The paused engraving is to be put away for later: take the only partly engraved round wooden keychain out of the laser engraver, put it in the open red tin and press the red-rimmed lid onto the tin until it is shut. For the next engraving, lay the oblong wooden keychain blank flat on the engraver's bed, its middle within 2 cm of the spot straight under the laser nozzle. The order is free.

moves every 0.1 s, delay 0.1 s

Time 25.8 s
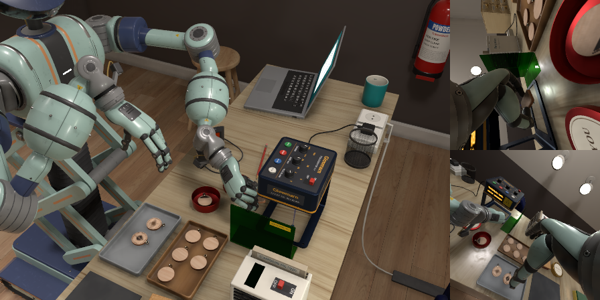C540 R454656432501600500589499455096t515488623i521606624m504606625r487607622e386655394 L520706442580560502499498600017t516479607i518438608m507456565r490458558e476639543

L500500501m500500502
L504502498e498512493
L510505495e498521490
L518511491
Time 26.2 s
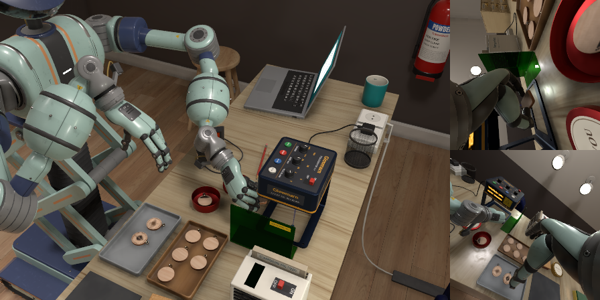C540 R454656432501600500589499455096t515488623i521606624m504606625r487607622e386655394 L522706441580560502499498600017t516479607i518438608m507456567r490458560e476640543

L525517489
L528517486
L526516486500500500500t500498499
L522513489i500504498
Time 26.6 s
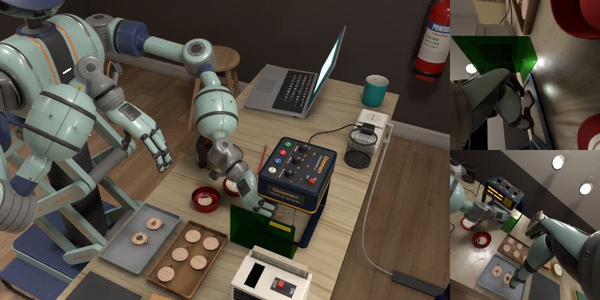C540 R454656432500600500589499455096t515488623i521606624m504606625r487607622e385655393 L533713435580560502499498600017t516479607i518438608m507456567r490458560e474648537

L518508492500500500500t500497499m500500499r500500499
L512505494m500500498
L507504496r500499498e483520476
L503504499m500500498e486522481
